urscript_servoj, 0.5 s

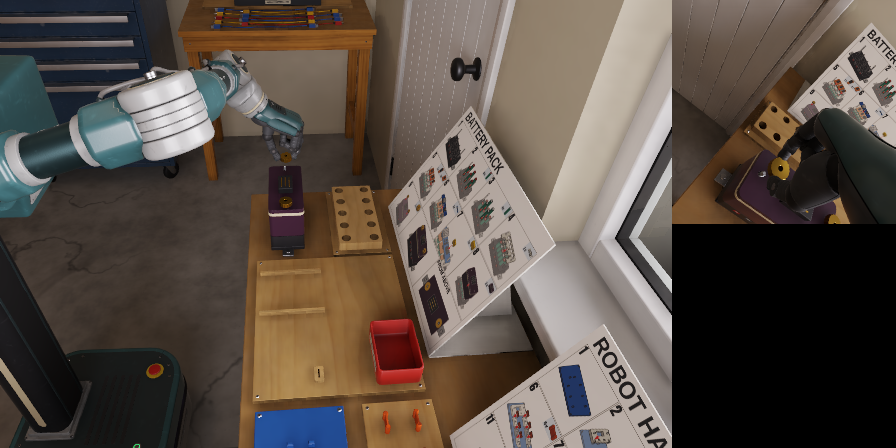R joints 108 0 -107 93 68 -70 93, 523 191 146, 0 1 -100, 99 14 1, 10, tips 15 30 124, 15 64 125, 7 45 63, -10 43 56, -22 42 51. Torso joints 598. Camera 563 -749 758, 6 75 -65, 100 -6 2
servoj([1.8852, 0.0020, -1.8667, 1.6242, 1.1935, -1.2189, 1.6182])
rq_move(229)
set_thumb([0.015, 0.030, 0.124])
set_index([0.015, 0.064, 0.125])
set_middle([0.007, 0.045, 0.063])
set_ring([-0.010, 0.043, 0.056])
set_little([-0.022, 0.042, 0.051])
set_torso([0.598])

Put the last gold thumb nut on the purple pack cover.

servoj([1.8638, -0.0135, -1.8778, 1.6207, 1.1697, -1.2159, 1.6417])
rq_move(255)
set_thumb([0.016, 0.038, 0.123])
set_index([0.016, 0.056, 0.123])
set_ring([-0.011, 0.043, 0.055])
